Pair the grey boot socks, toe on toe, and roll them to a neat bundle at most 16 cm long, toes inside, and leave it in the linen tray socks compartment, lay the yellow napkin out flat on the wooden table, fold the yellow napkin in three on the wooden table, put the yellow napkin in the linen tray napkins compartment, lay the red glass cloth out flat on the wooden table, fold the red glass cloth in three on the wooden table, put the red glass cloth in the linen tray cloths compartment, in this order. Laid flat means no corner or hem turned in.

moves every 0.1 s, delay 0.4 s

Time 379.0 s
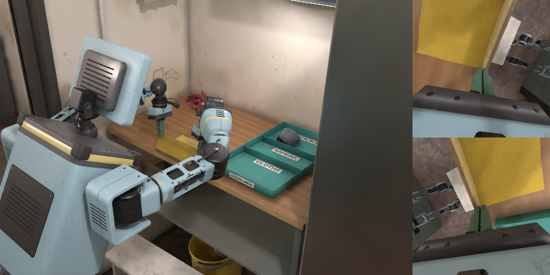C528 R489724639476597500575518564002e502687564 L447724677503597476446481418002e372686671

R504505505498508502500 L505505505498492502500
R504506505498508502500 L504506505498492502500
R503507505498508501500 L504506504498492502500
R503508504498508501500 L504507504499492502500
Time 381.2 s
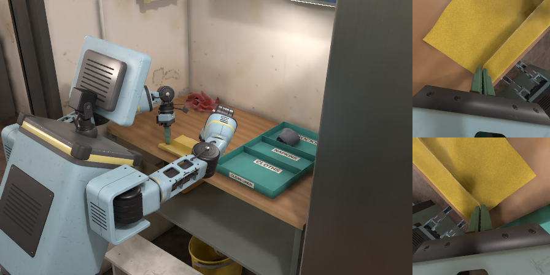C528 R495735647468595500591531527002e494691572 L453735683505595468484469406002e382691667

R499500501496504497500 L501500498503496504500
R498500501496504497500 L501500498503496504500
R498500501496505496500 L501500499503495505500
R499500501495505496500 L502500498503495505500
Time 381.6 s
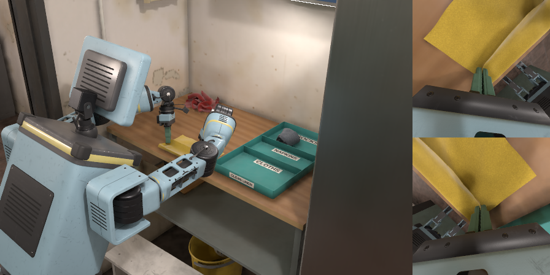C528 R494735647469595499592530525002e493690573 L453735683503595469487470406002e383690667

R499500501495504497500 L501500498503496505500
R498500501496503497500 L501500499502497504500
R499500501498503497500 L501500500501497503500
R500500501498502498500 L501500500501498502500
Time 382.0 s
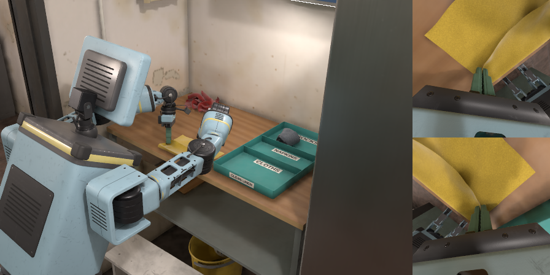C528 R494735647474596495595526517002e490689575 L454735682498596473495473404002e385689666

R500500500 L500500499501499501500
hold
hold
hold
